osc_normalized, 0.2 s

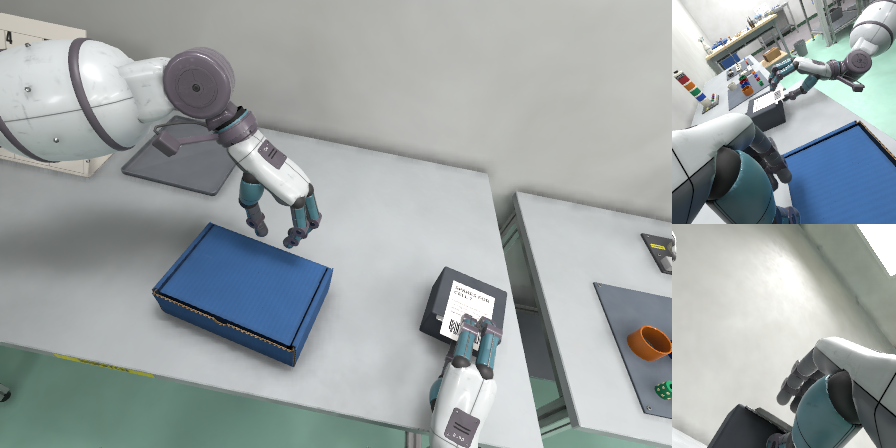R 796 -334 83, 96 6 -28, 28 2 96, 36, tips 21 30 153, 30 86 154, 6 87 154. L 779 12 133, -6 -2 -100, -24 97 -1, 30, tips 21 -33 153, 29 -83 154, 6 -83 154. Base. Camera 454 -207 599, 63 23 -74, 46 -88 13

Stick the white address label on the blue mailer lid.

[0.000, 0.000, 0.000, 0.000, 0.000, 0.000, 0.53, 0.000, 0.019, 0.000, 0.000, -0.019, 0.000, 0.000, -0.025, 0.000, 0.000, 0.000, 0.000, 0.000, 0.000, 0.000, 0.50, 0.000, 0.000, 0.000, 0.000, 0.000, 0.000, 0.000, 0.000, 0.000, 0.000, 0.000, 0.000]
